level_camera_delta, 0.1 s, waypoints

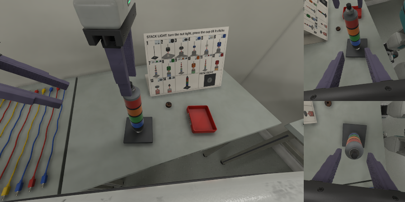R -57 195 215, 0 100 -1, -5 -1 -100, 60. L -223 209 186, 71 69 13, 17 1 -98, 48. Base. Head -5 52. Camera 487, 0 79 61, 100 0 0

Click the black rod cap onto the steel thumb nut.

R504480500500500500500 L500500500500500501500 B500500500 E505501
